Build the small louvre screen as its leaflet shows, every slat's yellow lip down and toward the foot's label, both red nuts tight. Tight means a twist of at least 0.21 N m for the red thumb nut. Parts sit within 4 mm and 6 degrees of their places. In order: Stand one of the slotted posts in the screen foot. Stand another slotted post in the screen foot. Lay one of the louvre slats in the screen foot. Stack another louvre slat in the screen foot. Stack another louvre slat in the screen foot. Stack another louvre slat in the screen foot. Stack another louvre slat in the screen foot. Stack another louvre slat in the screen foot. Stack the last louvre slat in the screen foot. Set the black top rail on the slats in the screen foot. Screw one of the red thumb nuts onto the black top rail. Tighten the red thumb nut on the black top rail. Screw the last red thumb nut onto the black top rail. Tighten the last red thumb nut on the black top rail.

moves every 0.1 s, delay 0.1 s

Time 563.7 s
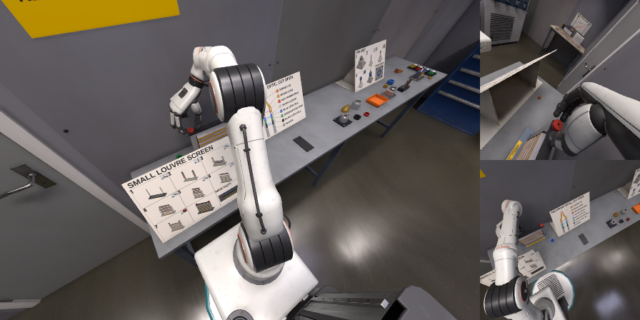C552 R441637403499600502420500439034t521539676i534595678m509594678r486557594l470555584e497551331 E466552

R500500499499497500500
R500499499499499500500
hold
hold
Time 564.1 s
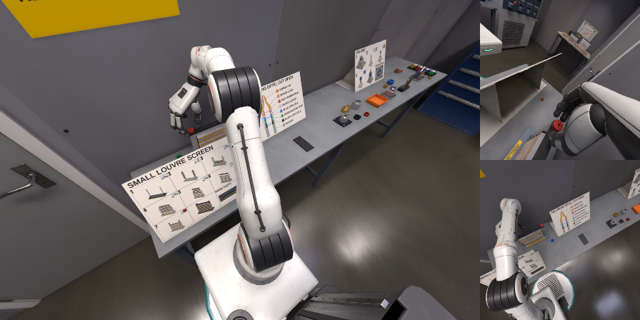C552 R441637403499600500425499434034t521539676i534595678m509594678r486557594l470555584e496553333 E466552

hold
Rt501501500i500497500m500498500
Rt501504500i500494500m500495500
Ri500494500m500495500
Rt500504501i500494500m500495500
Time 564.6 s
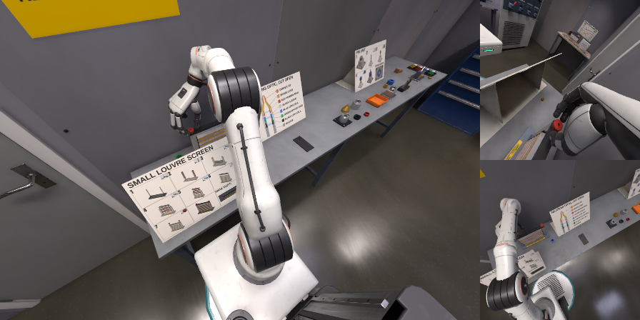C552 R441637403499600500425499434030t521541676i534591678m509592678r486557594l470555584e496553333 E466552

Rt500503501i500494500m500495500
Rt500504500i500494500m500500499
Rt500501499
Rt500508498i499497499m500495499r500500499
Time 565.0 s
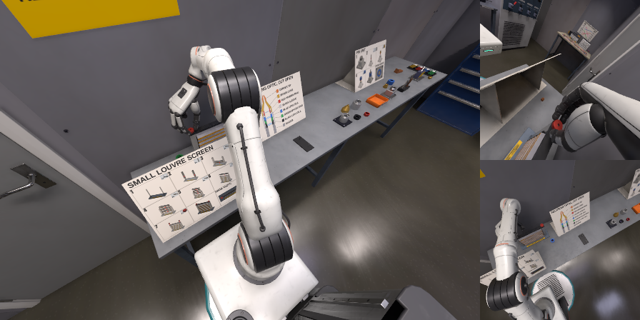C552 R441637403499600500425499434021t522545677i534584679m509589678r486557594l470555584e496553333 E466552

Rt501513497i498495498m500492498r500500496l500501497
Rt501512497l501501496
Rt501512496i499494497m499492497r500500496l501501496
Rr500500496l501501496
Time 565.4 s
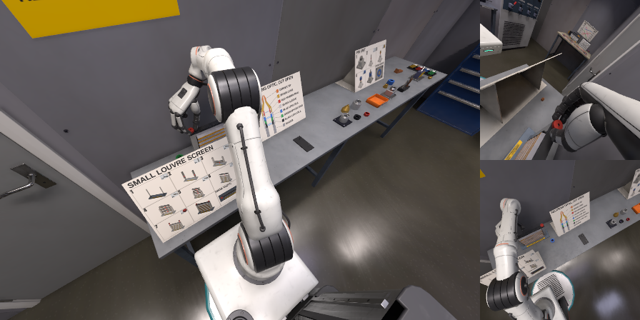C552 R441637403499600500425499434019t522546677i533584679m509588678r486557590l470556581e496553333 E466552

Ri499494498r500500496
Rr500501496l500501497
Rt500512497r499501496l500501497
hold
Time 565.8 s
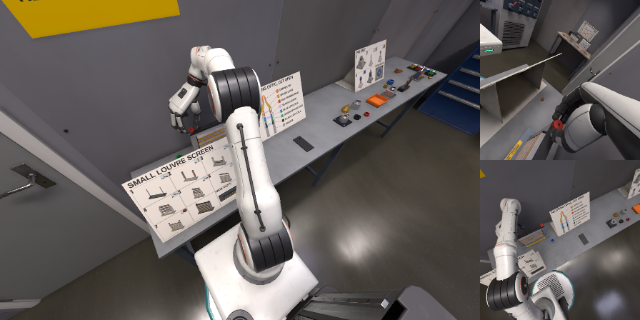C552 R441637403499600500425499434018t522546676i534584678m508588678r486558585l470557577e496553333 E466552

Rr499501496l500501497
Rt501514496i499493498m500492497
R501499499500503500500t500513497r500502497l500501498
R500499499500506500500t500512497i499494498m500493497
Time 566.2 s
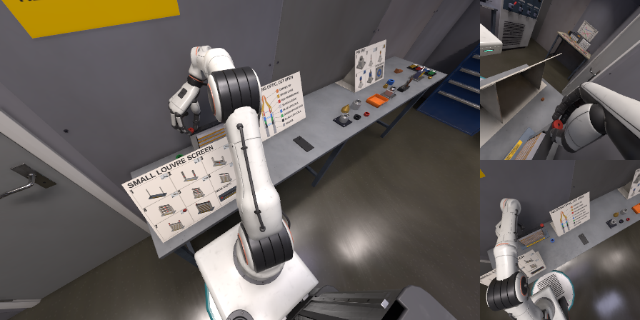C552 R441637403499600500425499434018t522546676i534584678m508588678r486558581l469559573e496553333 E466552

R501499499500511500500r500502499
R501499499501516500500r499502499
R501499499501522500500t501513496m500492497
R501499499501525500500t502515496i498494498m500491497
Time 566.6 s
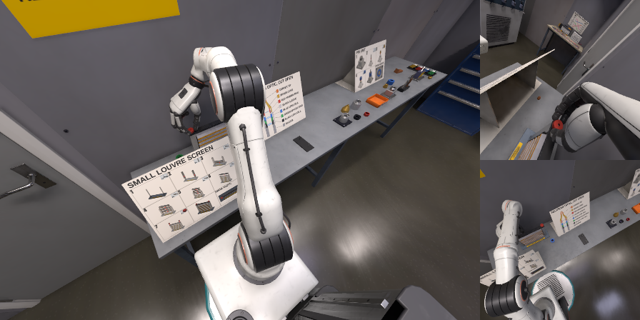C552 R441637403500600500413500451018t521546677i534583678m509588678r486561579l469559572e499548327 E466552

R501499499501526501500t502516495i498493497
R501498499501526501500t502517495i498492497m499490496
R501499499501526500500
R500499499501526500500
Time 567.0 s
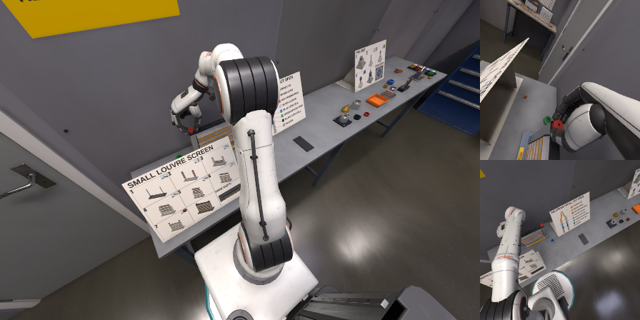C552 R441637403500600500401500488018t521547676i534584678m509588678r485561579l469559572e503541317 E466552

R500499499501524501500
R501499499502519501500
R501499499502514500500
R501499500501508500500
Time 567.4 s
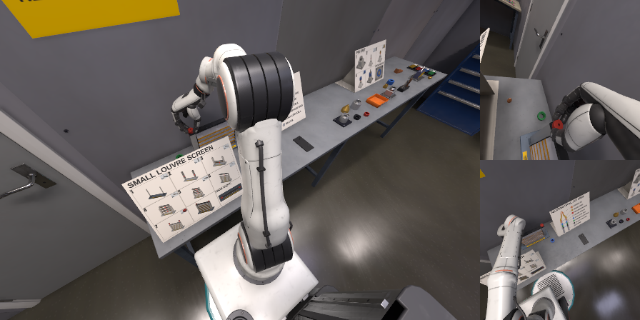C552 R441637404500600500402500519018t522547676i534584678m508588678r485561579l469559572e505538310 E466552

R501499500501504500500
hold
hold
R501499500500502500500
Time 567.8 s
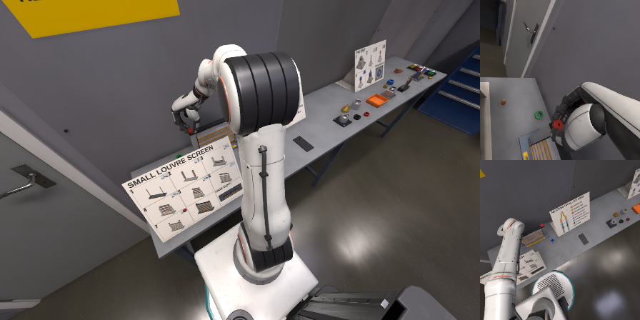C552 R441637404500600501404499528018t522547676i534584678m508588678r485561579l469559572e505537307 E466552

R501499500500506500500
R501499500500512500500
R500499500500518500500
R500499500500523500500t500515496m500491497
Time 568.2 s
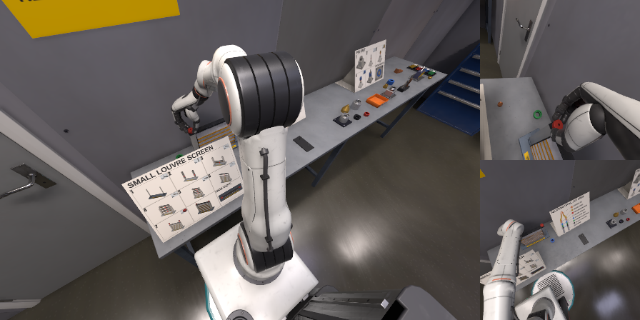C552 R441637404500600500407500537018t522547676i534584678m508588678r485561579l469559572e506536305 E466552

R500499499501526499500t500517495
R500499499501524499500
R501499499501521500500
R501499499501519500500m500490496
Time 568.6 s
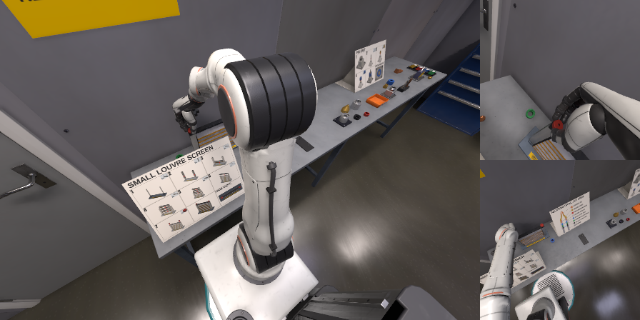C552 R441637404500600500429500571018t521547676i534584678m509588678r485561579l469559572e507533296 E466552

R501499499501518499500
R501499499500518499500
R501499500500518500500
R500499500500518500500
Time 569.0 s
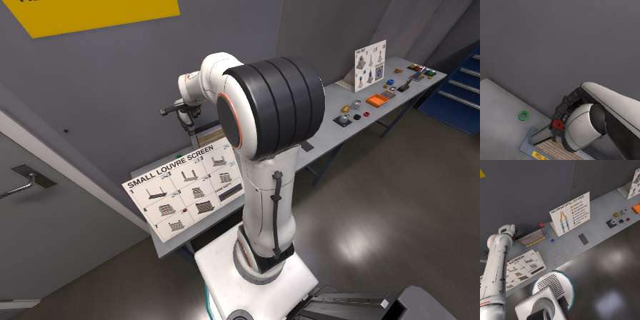C552 R441637404500600500452500588018t521547676i534584678m509588678r485561579l469559572e507533293 E466552

R500499500500517499500
R501499500500514499500
R501499500501509500500
R501499500501504500500
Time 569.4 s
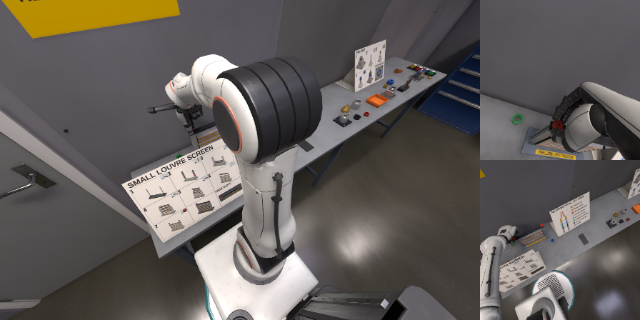C552 R441637404500600500472500596018t521547676i534583678m509588678r485561579l469559572e506533293 E466552

Rt501514496i499494498m500491497
Rt501511497i499495499m500492498
Rt501513496i499494498m499492497
Rt501512497i499495499
R501499499500503500500
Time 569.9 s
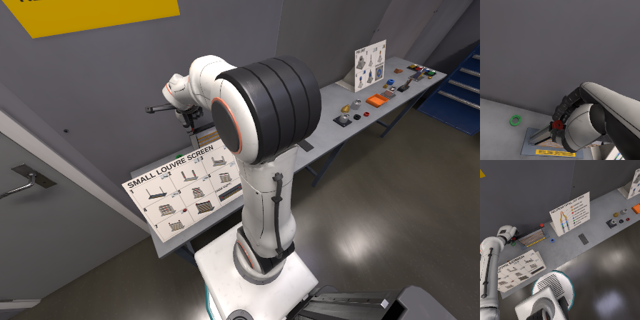C552 R441637404500600501475499597018t521546676i534583678m509588678r485561579l469559572e506533292 E466552

R501499499500507500500
R501500499499512500500i499495498m500493497
R501499499500517500500t502513496
R501500499500522499500t502515496i499494498m500491497
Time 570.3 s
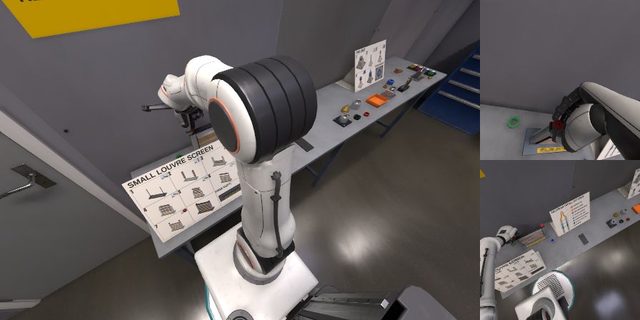C552 R441637404500600500489500599018t521546677i534583678m508588678r485561579l469559572e505533293 E466552

R501499499500526499500t502516495i498493497
R501499500500527499500t501516495i498492497m500490496
R500499500500526499500
R500499500500526499500
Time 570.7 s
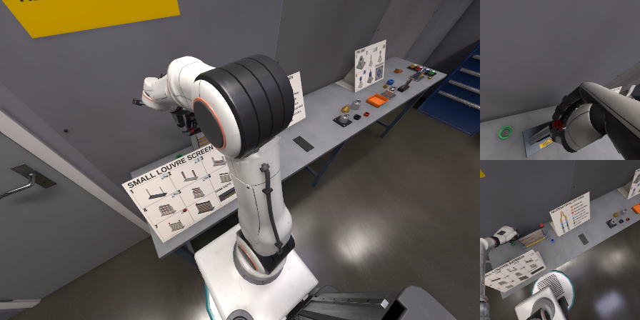C552 R441637404500600500528499596018t522547676i534584678m509588678r485561579l469559572e500534296 E466552

R501499500499526500500
R501499500499526500500
R501499500499526499500
R501499500499523499500
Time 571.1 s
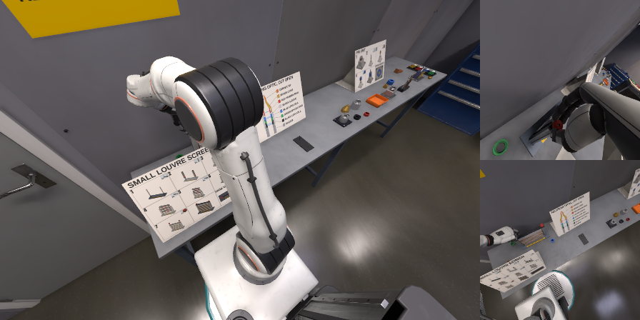C552 R441637404500600500567500574018t521547676i534583678m509588678r485561579l469559572e490539305 E466552

R501498500500520500500
R501498500500513500500
R500499500499508499500
Rt502514496i499494498
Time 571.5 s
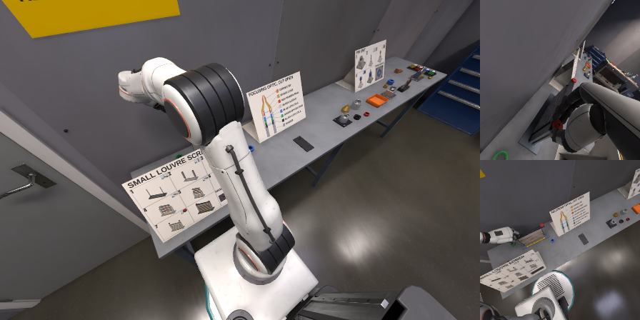C552 R441637404501600500582499557018t521547676i534583678m509588678r485561579l469559572e485543309 E466552

Rt502511497i499495499m500492497
hold
Rt502513496i499494498m499491496
Rt502511497i499495498m499493497
Rt501504499i500499499m500498499
Rt500499500i500501500m501501500
Rt500498500i500501500m501501500
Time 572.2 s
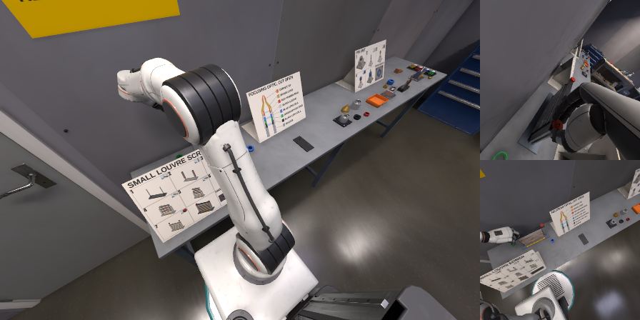C552 R441637404501600499582499557019t521546676i534584678m509589678r485561579l469559572e484543310 E466552

Rt500498500i500502500m500501500
Rt500498500i500502500m500502500
Rt500495500i500507500m500505500r500499502l500499502
Rt501495500i500508500m500505499l500500504
Rm500502499r500497508l500499505
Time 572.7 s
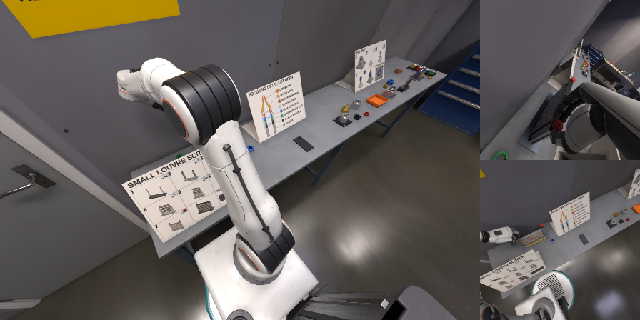C552 R441637404501600499582499557027t520542676i534588678m509593678r485560580l469559573e484543310 E466552

Rr500498506l502497508
Rm500499500
R501499499500498501500i499500500r500500503l501500503
R501500499500495501500r500500503l500500503
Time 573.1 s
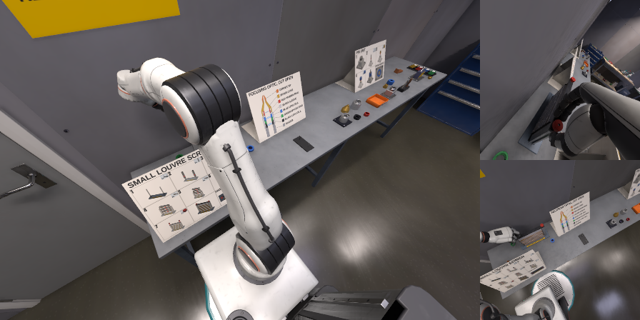C552 R441637404501600499582500557034t521539676i534594678m509595678r486558588l470556582e485543309 E466552

R501499499500491500500r500500503
R501499499500486500500r500500503
R501498499501480500500r500500503l501499501
R502499499501475500500
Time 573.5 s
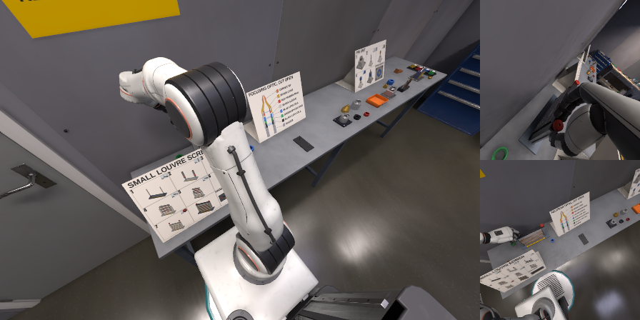C552 R441637404501600499574500567034t521539676i533594678m509594678r486558591l469556584e487541307 E466552

R502499499500471501500
R502499498500469501500
R502499498501467501500
R502499498501467501500
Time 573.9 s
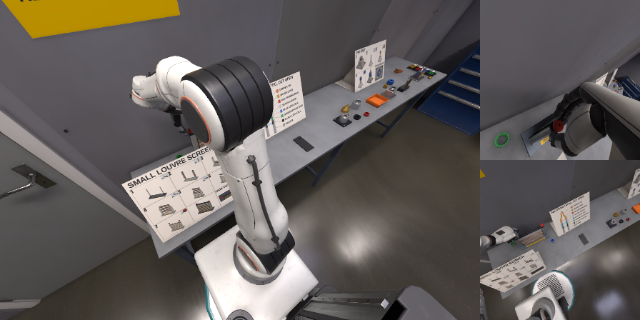C552 R441637404502600499538500592034t521539676i533594678m509594678r486558593l470555585e496536299 E466552

R502499498500468501500
R502499498500470501500
R503498499500474501500
R503498499501479502500
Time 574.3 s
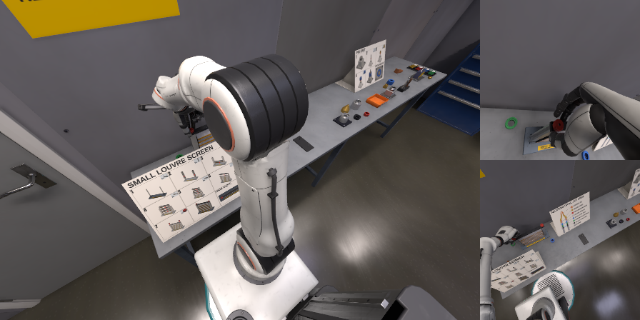C552 R441638404502600500485501599034t521539676i533594678m509594678r486558593l470555585e505533293 E466552

R502498500501481502500
R502498500500482501500
R502499500500482501500
R502499500500482501500
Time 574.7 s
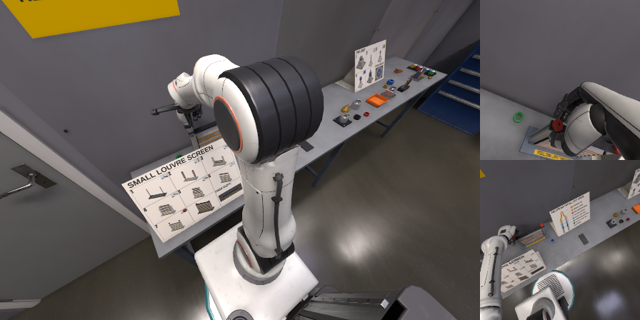C552 R441637404502600501457500590034t521539676i533594678m509594678r486558593l470555585e507533293 E466552

R501499500499482501500
R501499500499482501500
R501500499499481501500
R501499499500480501500
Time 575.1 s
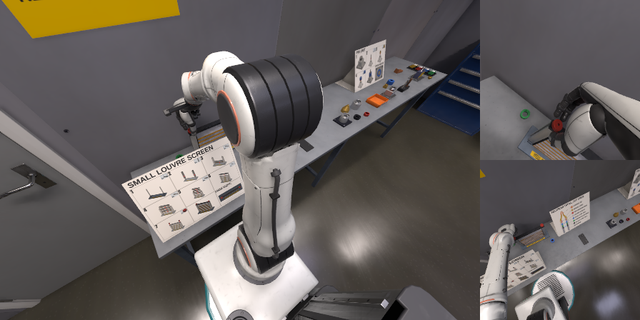C552 R441637404502600501433500574034t521539676i533594678m509594678r486558593l470555585e507534296 E466552

R501499499500478501500
R502499499499475501500
R501498500499472501500
R501499501499469501500
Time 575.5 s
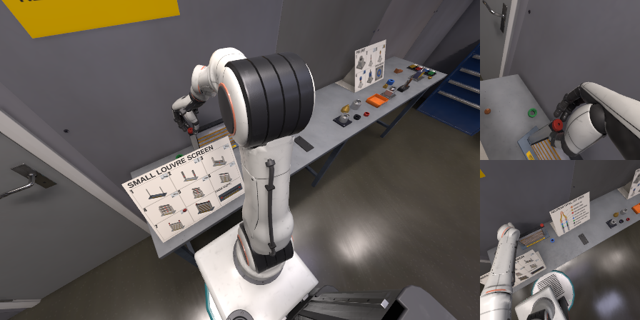C552 R441637403501600502411500546034t521539676i533594678m509594678r486558593l470555585e506535303 E466552

R502499501498468501500
R502499501498467501500
R501499501498467501500
R501500500498468500500
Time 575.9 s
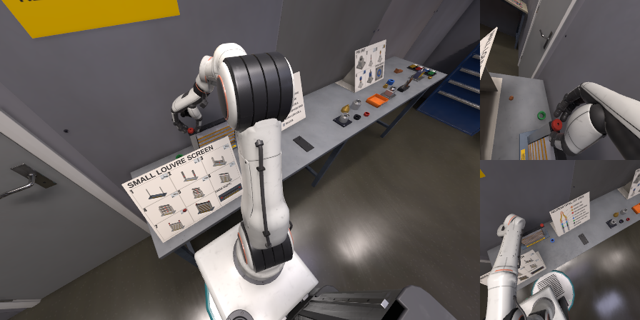C552 R441637404500600502400500498034t521539676i533594678m509594678r486558593l470555585e503541317 E466552

R501500500499468500500
R500500500499471500500
R500500500498474499500
R500499500498479499500
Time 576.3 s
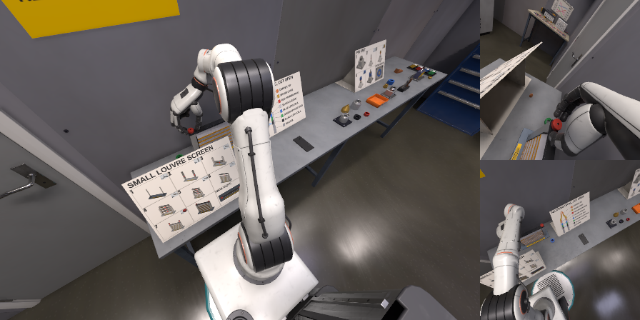C552 R441637404499600502409500457034t521539676i533594678m509594678r486558593l470555585e500547326 E466552

R500499499498484499500
R501500498499489499500
R501500499499494500500
R500500499499498500500
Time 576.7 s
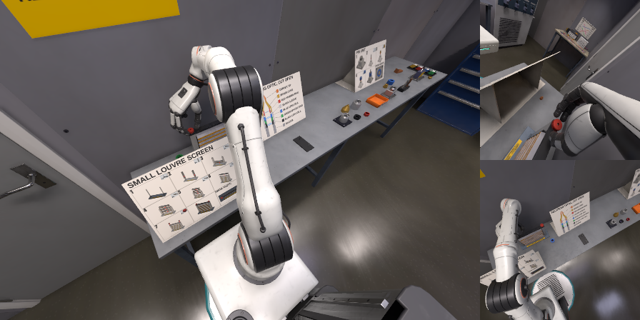C552 R441637403499600501424500436034t521539676i533594678m509594678r486558593l470555585e496552332 E466552

hold
hold
R501499499
hold
hold
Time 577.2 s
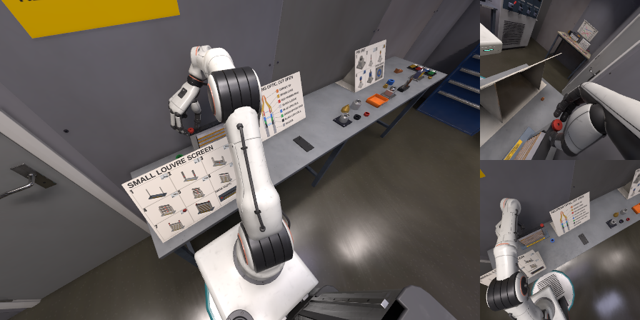C552 R441637403499600500425500434034t521539676i533594678m509594678r486558593l470555585e496553333 E466552

Rt500503500i500497500m500497500
Rt500504500i500496500m500496500
Rt500504500i500496500m500495500
Rt500504500i500496500m500495500
Rt500503500i500496500m500495500
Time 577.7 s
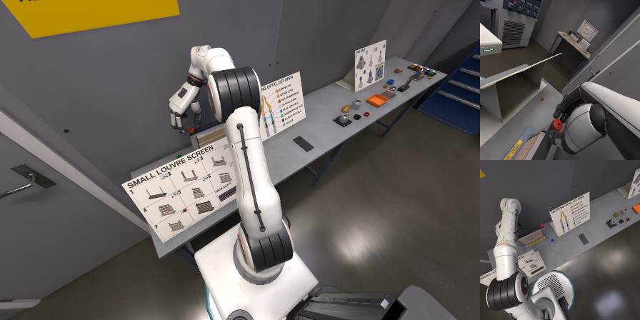C552 R441637403499600500425500434026t521543676i533590678m509590678r486558593l470555585e496553333 E466552

Rt500503500i500496500m500501500
Rt500499500i500496500
Rt500501500i500499500m500498499
R501500499t500507499i500497499m499494499r500500498l501501498
Rt501509497i499496498m499493498r500500496l501501496
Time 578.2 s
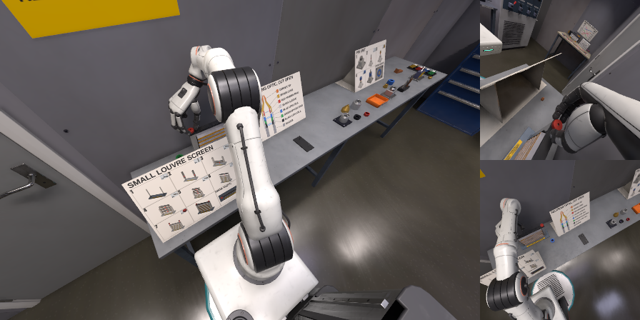C552 R441637403499600500425499434022t522545677i534586678m509589678r486558593l470555585e496553333 E466552

Rr500500496
Rt501509498i499496499m500494498r500500496l501501496
Rt501510498m500493498r500501496l501501496
Rr500501496
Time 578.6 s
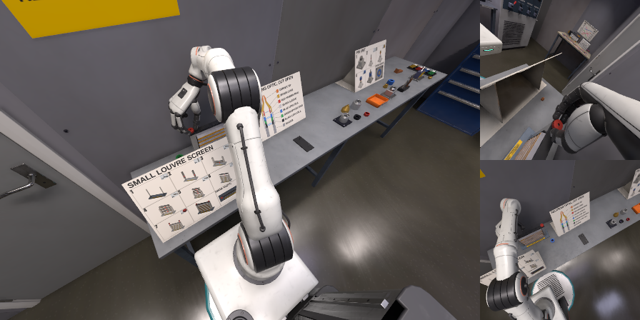C552 R441637403499600500425499434019t522546676i533586678m509588678r486558588l470557580e496553333 E466552

Rr500501496l500501497
Rr500501496l500501497
hold
R501499500500501500500t500510497r499501497l500501497
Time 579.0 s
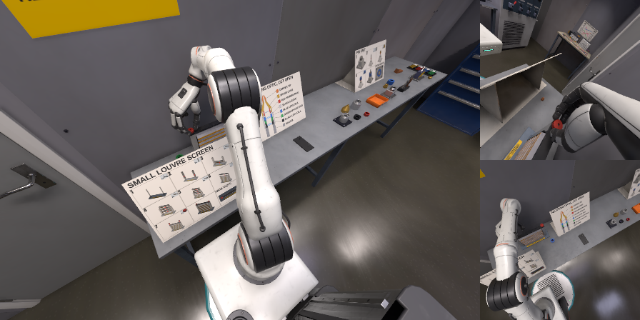C552 R441637403499600500425499434019t522546676i533586678m509588678r486559583l470558575e496553333 E466552

R501499500500503500500
R501499499500507500500i499495498m500493497r500502498l500501498
R501499499500513500500t501512497i499494498m500492497r500502498
R501499499501518500500t501514496i499494498m500491496
